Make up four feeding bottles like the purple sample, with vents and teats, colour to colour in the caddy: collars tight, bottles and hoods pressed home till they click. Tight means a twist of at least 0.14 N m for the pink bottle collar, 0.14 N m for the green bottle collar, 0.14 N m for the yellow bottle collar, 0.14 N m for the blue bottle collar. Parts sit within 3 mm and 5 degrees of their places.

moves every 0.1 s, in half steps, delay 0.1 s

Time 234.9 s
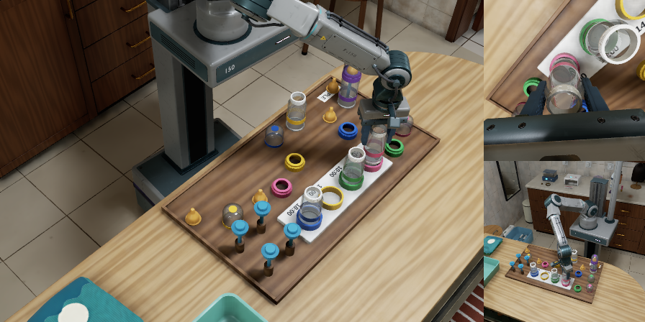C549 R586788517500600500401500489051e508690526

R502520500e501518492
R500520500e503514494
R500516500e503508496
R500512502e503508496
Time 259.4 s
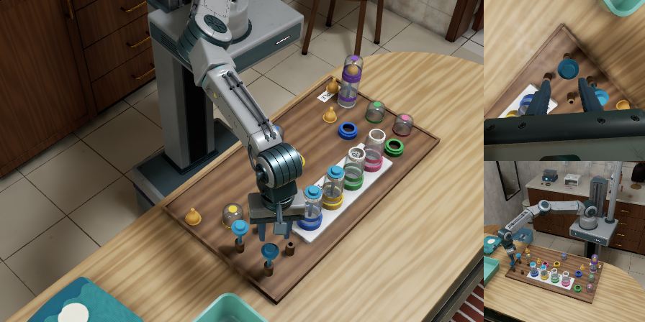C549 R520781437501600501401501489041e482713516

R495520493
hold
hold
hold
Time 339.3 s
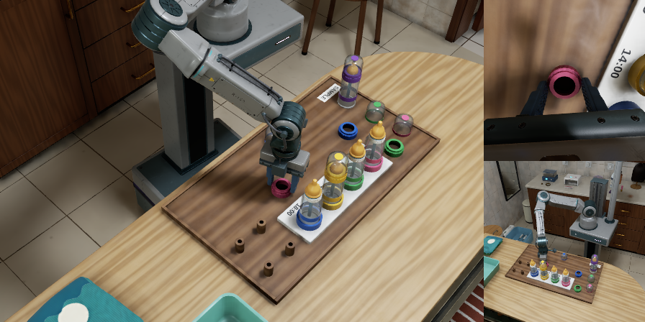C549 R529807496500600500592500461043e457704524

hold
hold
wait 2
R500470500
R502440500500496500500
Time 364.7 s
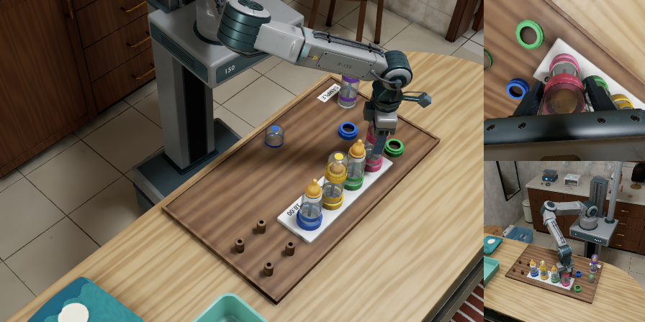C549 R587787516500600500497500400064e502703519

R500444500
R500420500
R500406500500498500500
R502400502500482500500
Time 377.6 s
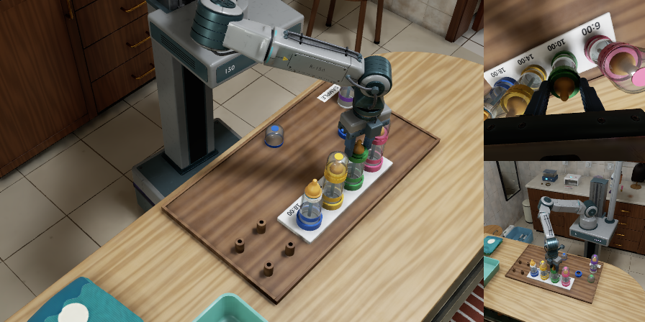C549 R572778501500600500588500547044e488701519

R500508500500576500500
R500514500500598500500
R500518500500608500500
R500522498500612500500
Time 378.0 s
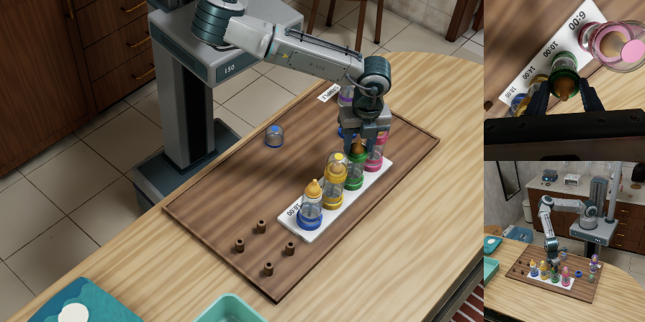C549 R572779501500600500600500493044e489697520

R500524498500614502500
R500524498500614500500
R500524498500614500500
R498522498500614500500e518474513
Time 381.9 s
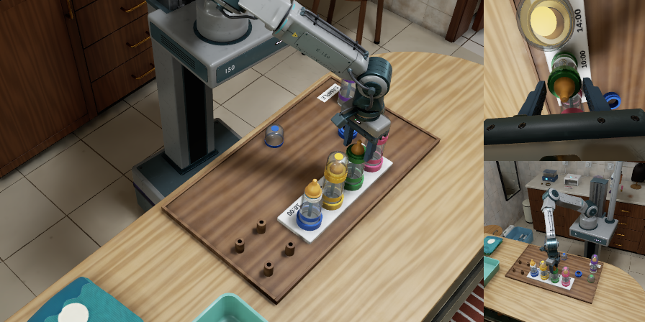C549 R572779501500600500435500576055e496682528

R503418507500488500500
R505410517500474500500
R517426543500460500500
R528452572500452500500
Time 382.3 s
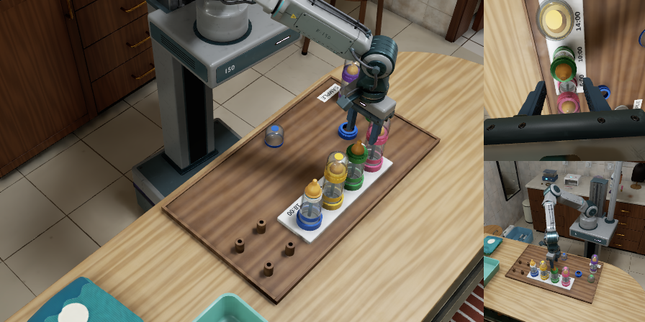C549 R573761504500600500425500566055e494675533

R536486587500452500500
R537514592502458500516
R535534591502462500500
R536544589500464500500
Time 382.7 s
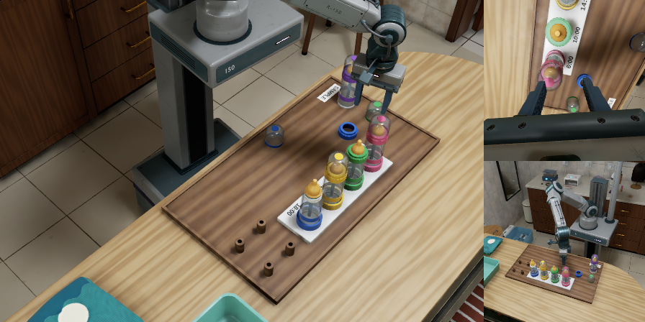C549 R580760523500600500407500537068e499673535

R534550587500468500500
R533556583500470500500
R531560580500468500500
R531562578500468500500
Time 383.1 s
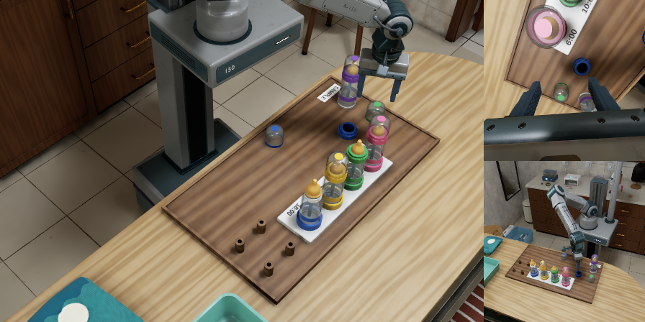C549 R587771541500600500401500513071e509677534

R530568574502468500500
R527570569502466500500
R522570561500464500500
R518564550500464498500
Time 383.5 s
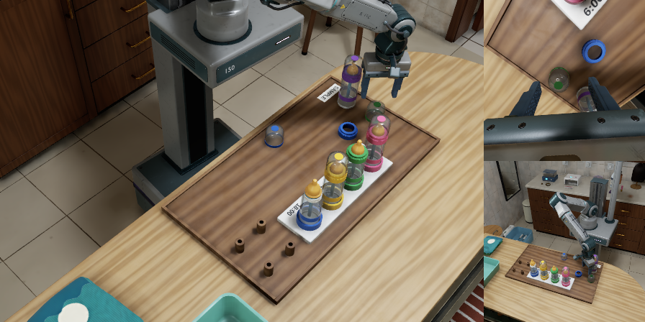C549 R594786557499600500401499488071e522685533

R511552530500468500500
R506536515500474500500
R501520506
R500506502500496498500
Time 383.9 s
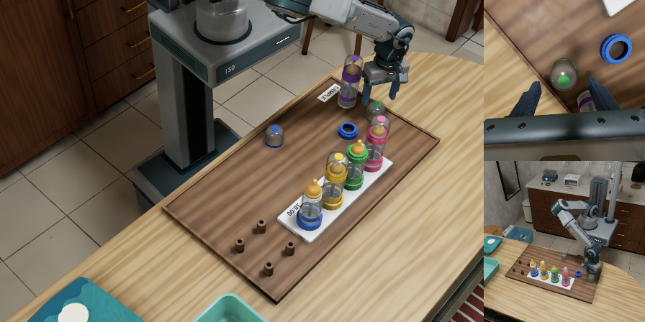C549 R596796563499600500406500466071e527691532

hold
hold
hold
R500520498
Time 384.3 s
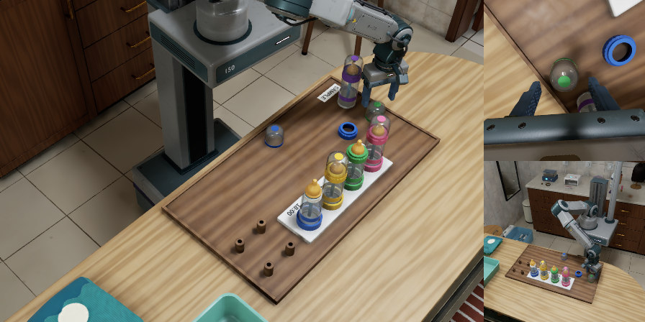C549 R596797563500600500406500466071e527691532

R500542498
R500552498
R500548500500500500486
R498536500
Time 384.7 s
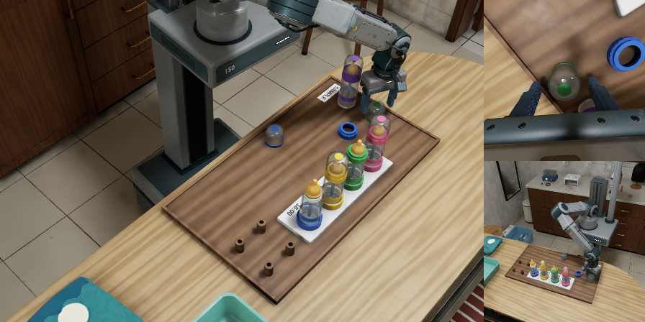C549 R596805562500600500406500466070e530697531

R500522500
R500512500
hold
hold
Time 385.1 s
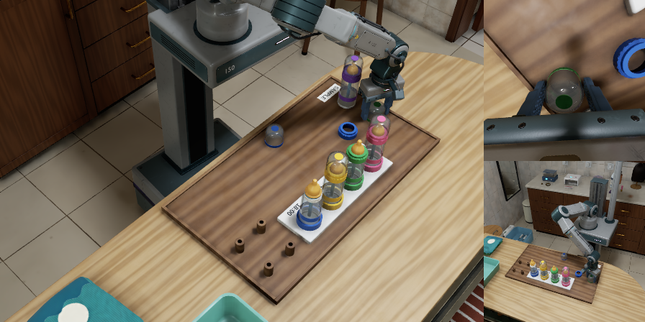C549 R596810563500600500406500466057e532699531

R500498500500500500484
hold
hold
hold
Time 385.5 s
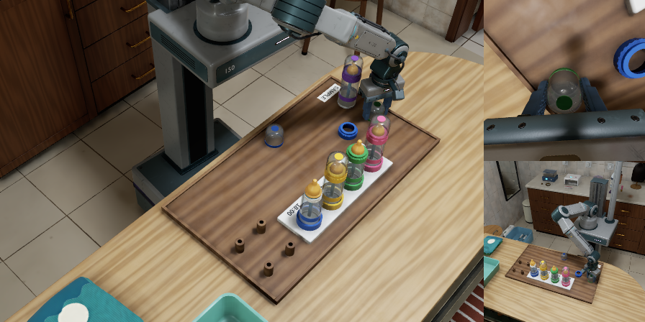C549 R596810563500600500406500466046e531699531

hold
hold
R498472498500494500500
R499440496500486500500
R494414487500478500500
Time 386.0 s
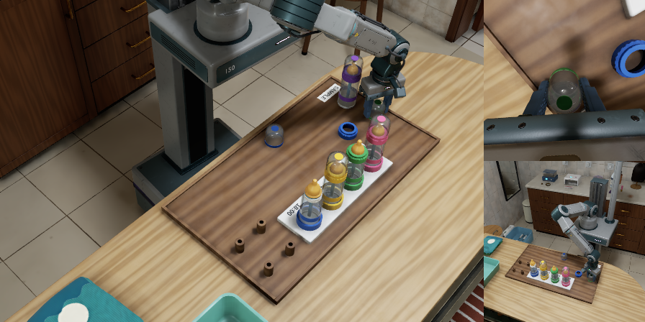C549 R596803562500600500408500462046e529696531

R492402478500472500500
R486400465500468500500
R479404454500466502500
R476410441500466502500e433476491
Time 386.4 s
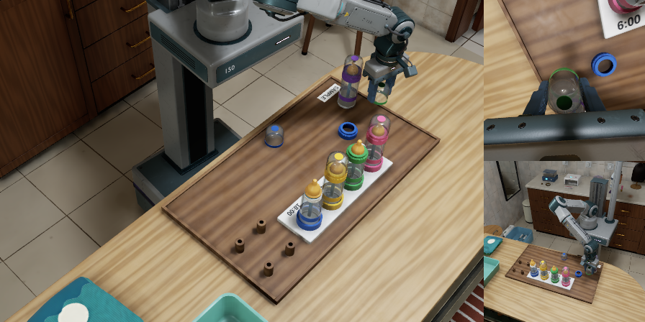C549 R593782555500600500419500441046e517685531

R473418431500466500500
R471428422502466500500
R468436415500464502500
R466446411500464502500
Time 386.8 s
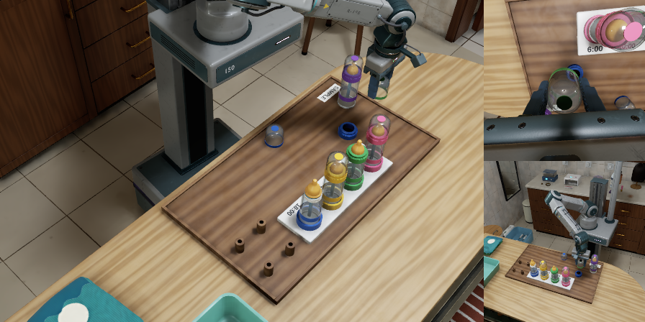C549 R587766538500600500437500422046e502683528

R463452406500464500500
R462460404500460500500
R462468402500456500500
R462480400498452500500
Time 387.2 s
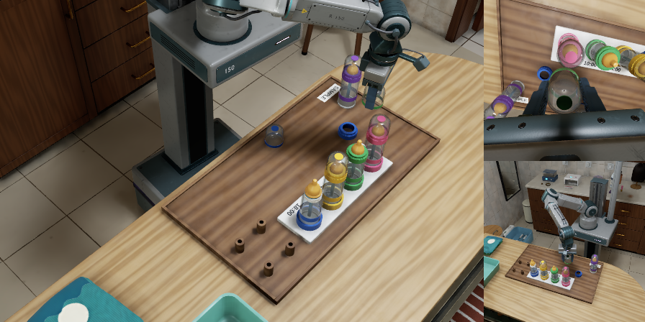C549 R579757518500600501463501407046e492686526

R462492402498446500500e469536480
R470518428500446500500e479544478
R483544457500452500500e489544480
R493568481498470502500e497542483
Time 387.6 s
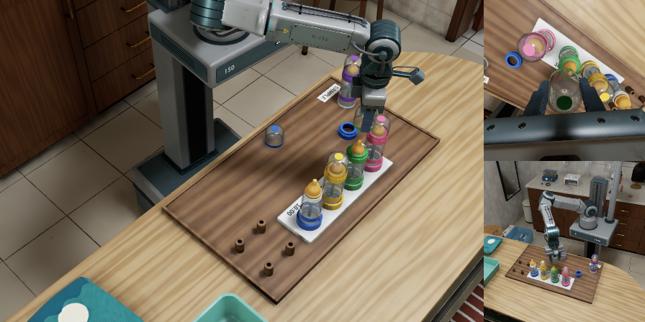C549 R573760502500600501501501400046e487694522

R497578493
R500568500
R500546502
R500522502
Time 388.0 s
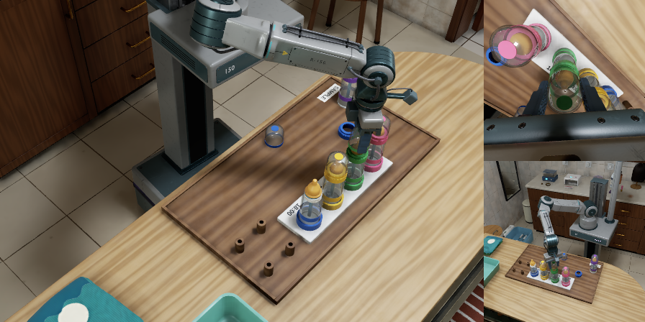C549 R572774501499600500505500400047e487701519

hold
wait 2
R500502500
R500506498
R500510498
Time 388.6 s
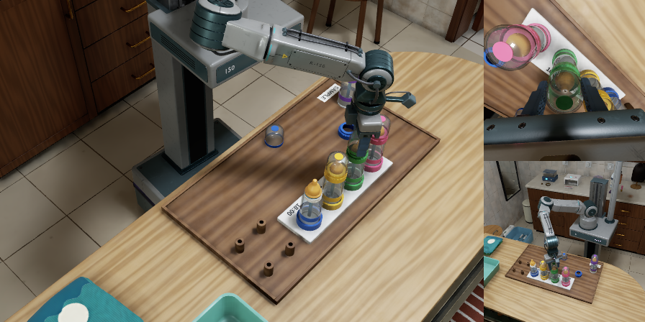C549 R572775501499600500505500400049e487702519

R500512500e504492503
hold
hold
hold
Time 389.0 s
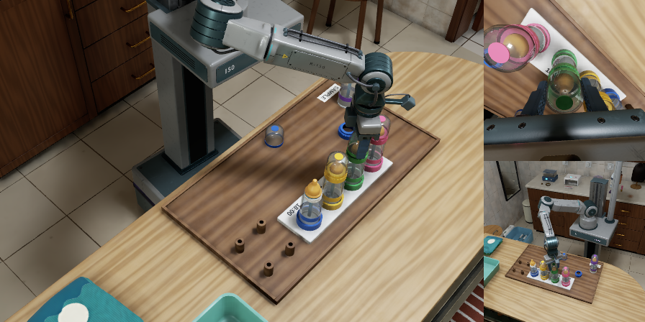C549 R572776501500600500505500400050e488700519

hold
R500500500
R500496500
hold
hold
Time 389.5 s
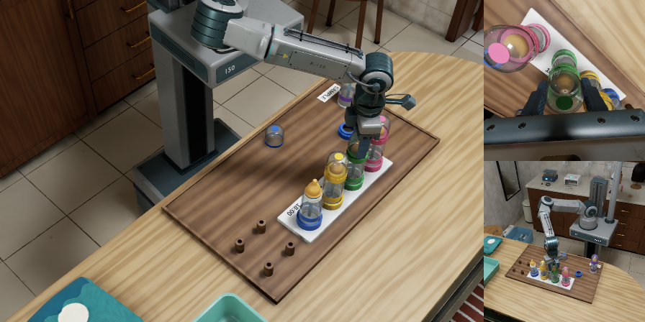C549 R572776501499600500505500400050e488700519

R500504500
R500508500
hold
hold
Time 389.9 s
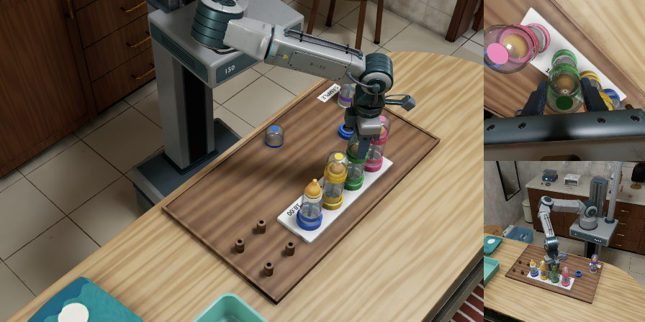C549 R572777501499600500505500400050e488701519

hold
R500506500
R500512500
R500514500
R500518500
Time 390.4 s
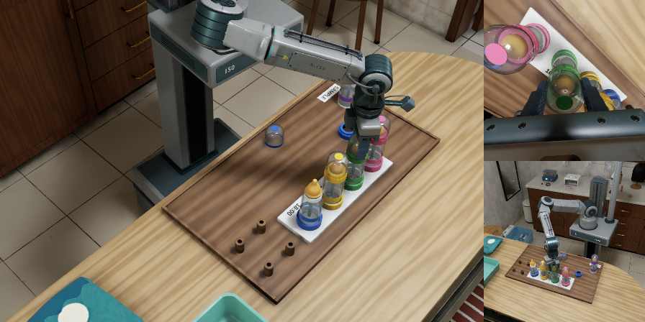C549 R572777501500600500505500400050e488701519

R500522500
R500524500
hold
hold
R500510500
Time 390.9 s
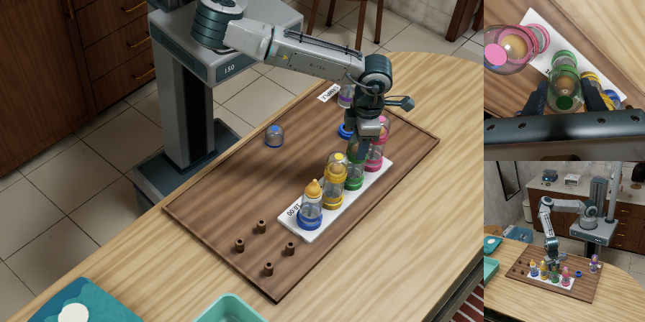C549 R572778501500600500505500400050e488701519

R500502500500500500512
hold
R500506500
R500520500
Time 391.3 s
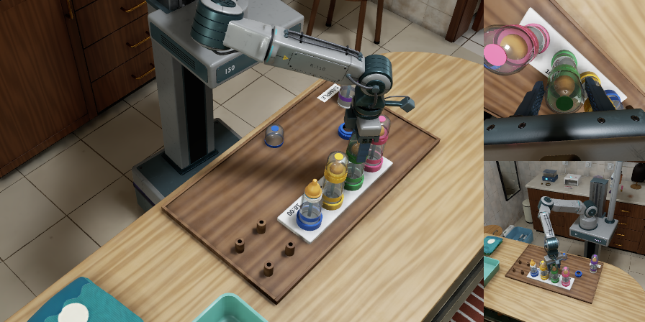C549 R572778501500600500505500400062e488701519

R500532500e507506497
R500540500e512498500
R500538500e510500500
R498528500e504506499
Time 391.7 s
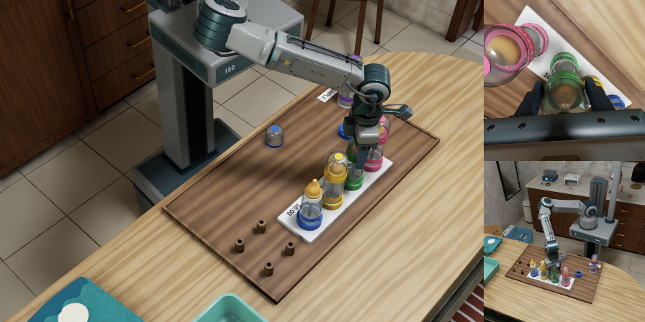C549 R572786501500600500505500400062e490702519

R498516500
R500506500
hold
R500500500500500500479
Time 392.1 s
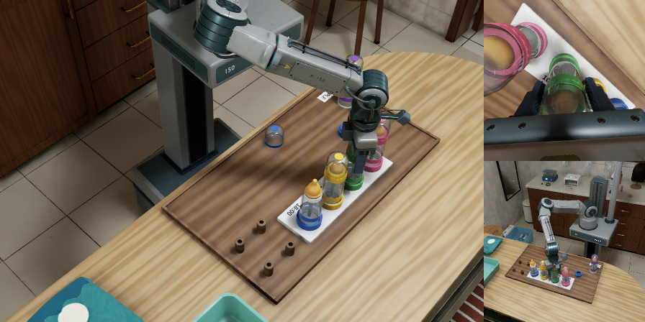C549 R572788501500600500505500400062e490703519

hold
hold
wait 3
R500496500
R500494500
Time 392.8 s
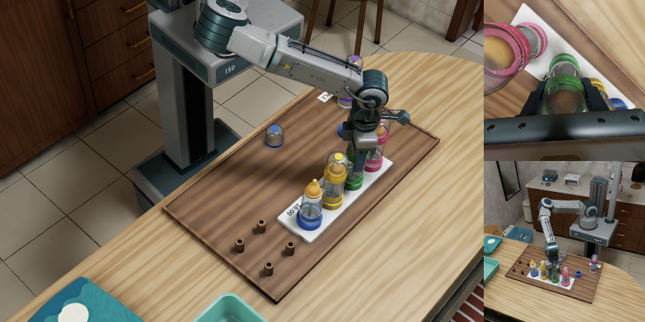C549 R572788501500600500505500400051e490703519

R500494500
hold
R500504500
R500510500
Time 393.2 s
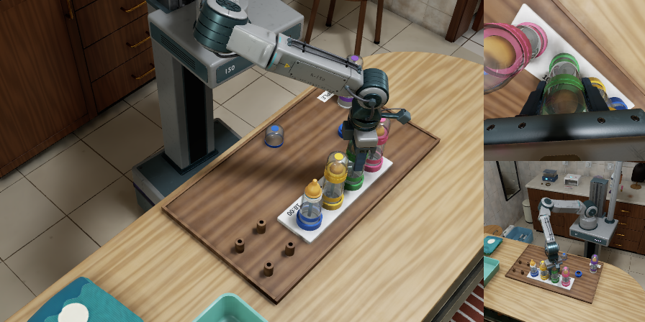C549 R572787501500600500505500400051e490702519

R500514500
R500518500
R500522500
R500524498
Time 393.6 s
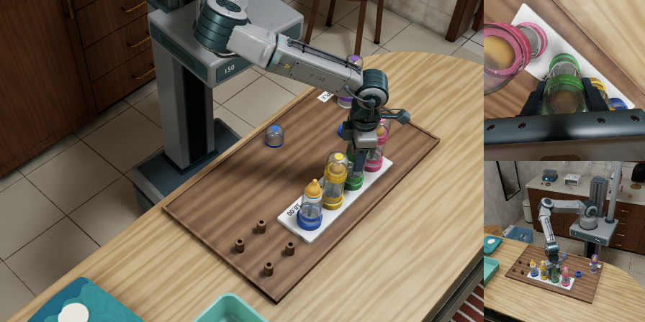C549 R572788501500600499505499400051e490703518

hold
hold
R500512500
R500502500500500500513
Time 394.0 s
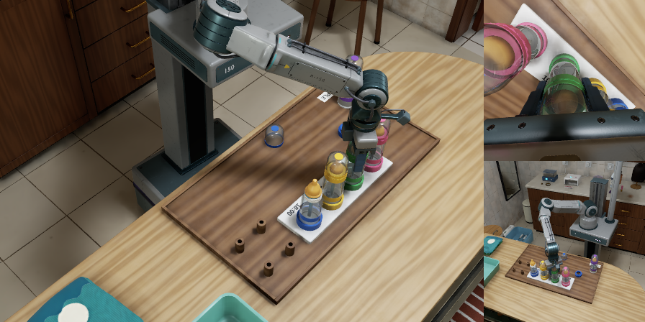C549 R572788501500600500505500400051e490703518

R500498500
R500494500
hold
hold
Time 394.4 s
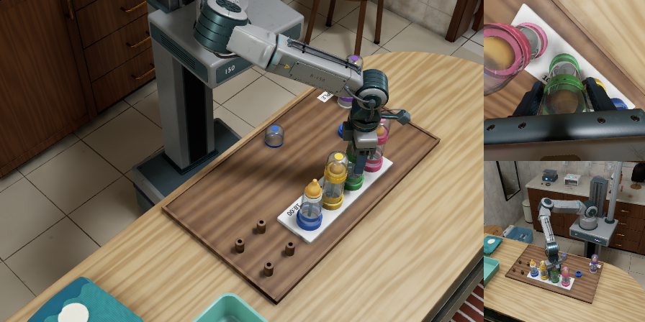C549 R572787501500600500505500400064e490702519

hold
hold
hold
R500472500
R500440500
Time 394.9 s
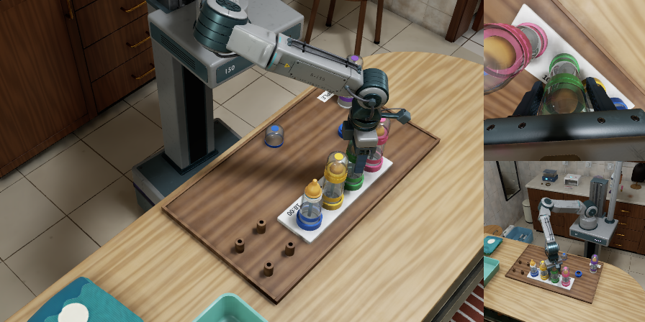C549 R572785501500600500505500400064e490701519

R500412500
R500396500
R500390500
R500396502502494500500
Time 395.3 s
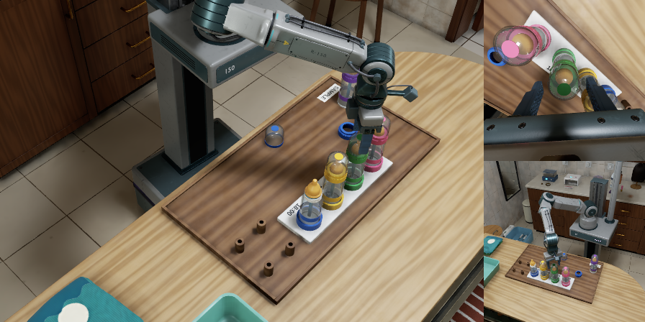C549 R572764501500600499505499400064e488691523

R502428514502468500500
R503464533500440500500
R504492558500428500500
R507510578500428500500e493510495
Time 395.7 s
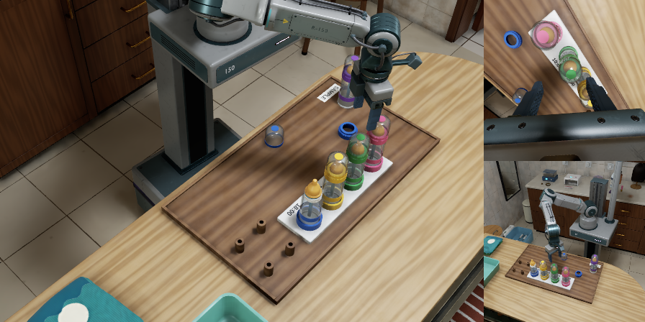C549 R573754508500600500541500409064e486687525

R509528591500430500500e498518489
R508544597500432500500e504522489
R506558594500436500500
R506570586502442500500
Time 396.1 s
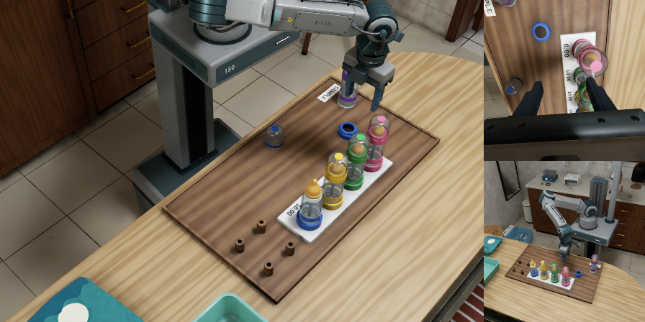C549 R574763528500600499581499441064e487692523

R506580574502446500500
R505590564500448500500e533532487
R503598553500452500500e536524492
R503600541500456500500e541518497
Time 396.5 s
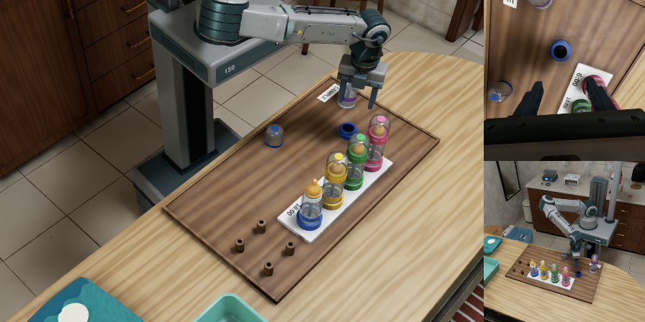C549 R575782542500600499597500476064e494698520

R502596527500462500500e539518497
R500586514500468500500e530530493
R499568508500476498500e518534491
R500546502500484498500e516514499
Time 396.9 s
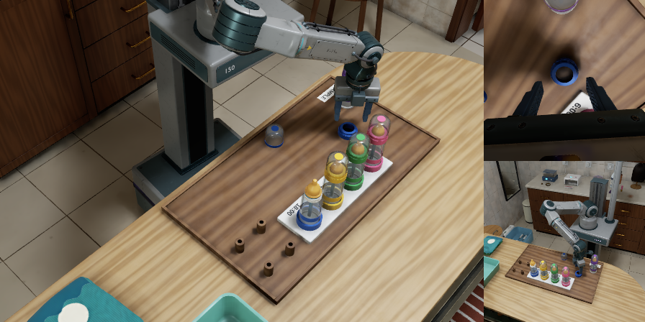C549 R575801547500600500600500501064e500704519

R500522500e512498502
R500506500500498500500
hold
hold
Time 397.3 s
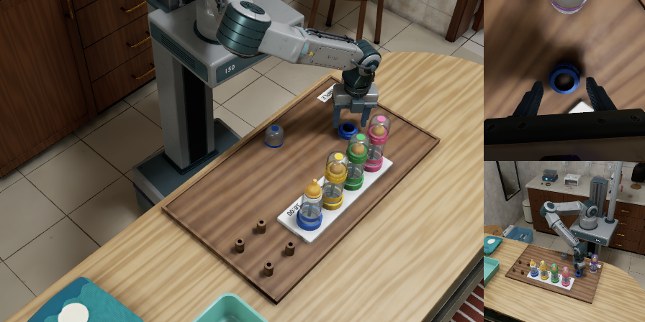C549 R575804547500600500600500505064e502704519

R500508500
R500518500500500500486
R500520500
R500514500
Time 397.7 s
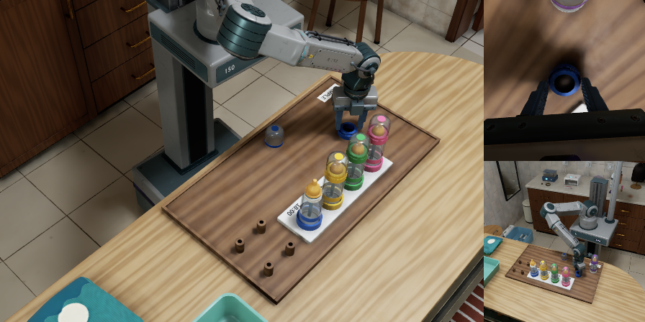C549 R575806546500600500600500505050e503706519

R500506500
hold
R500500500500500500483
hold
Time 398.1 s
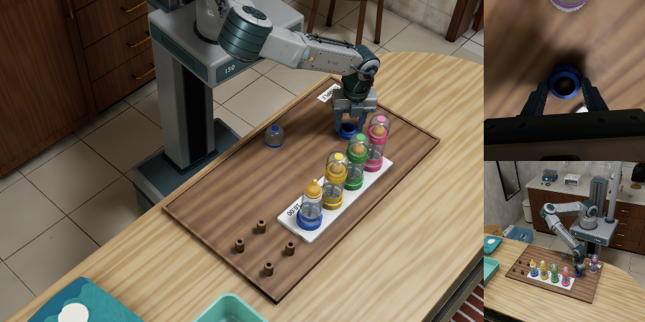C549 R575807546500600500600500505043e503707518

hold
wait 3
R498472498500498500500
R497442491500496500500
R491418480500494500500
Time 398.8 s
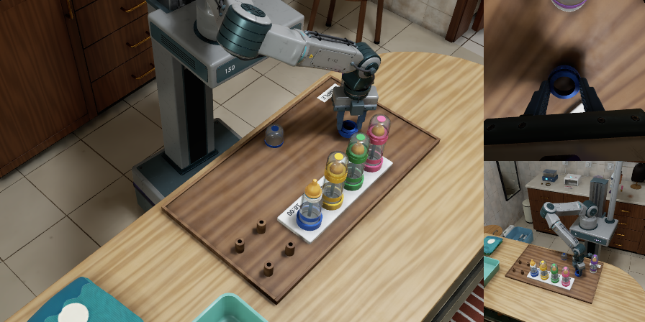C549 R575801546500600500600500506043e501703519

R486406465500492500500
R480404450500492500500
R476410441500494500500
R473418434500494500500
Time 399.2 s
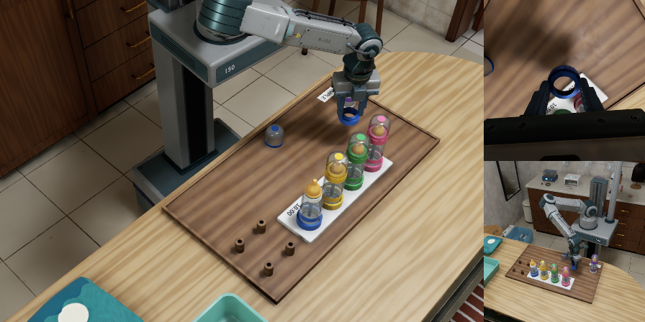C549 R571781536501600499599500512043e489692523

R470422428502492500500
R468426424502492500500
R467432419500494500500
R465438417498494502500
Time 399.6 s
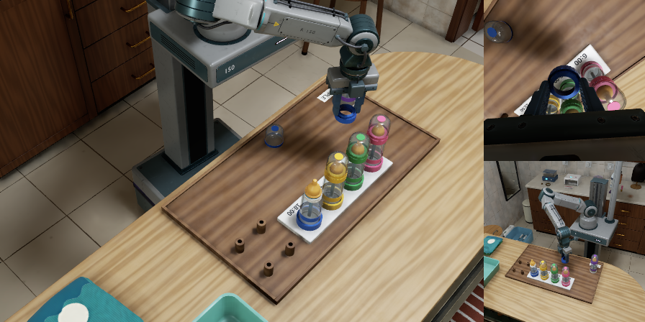C549 R564765519501600500599499517043e478688525

R464442415500492502500
R463448410500492500500
R461454408500494500500
R460462404498492500500
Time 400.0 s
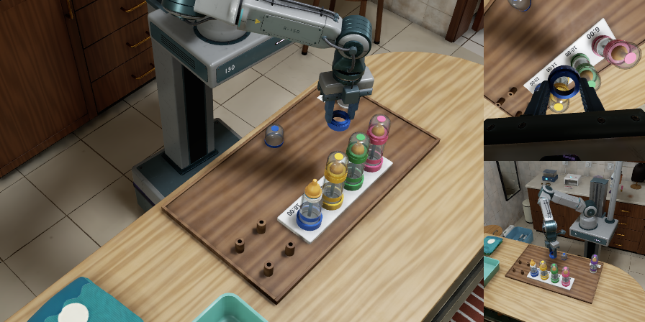C549 R556753500500600501597500522043e472687526

R460472404498490500500e491520492
R458490402498490500500
R460512404500490502500
R465544419500490502500
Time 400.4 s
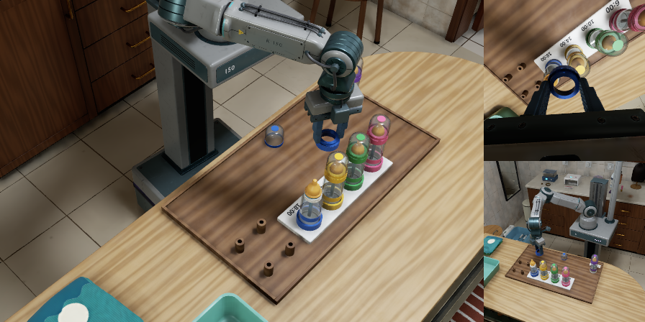C549 R547751479500600501595500530043e472693524

R474574439498490500500
R486588465498492500500
R494586487e500532488
R502568498498498500500e503510496
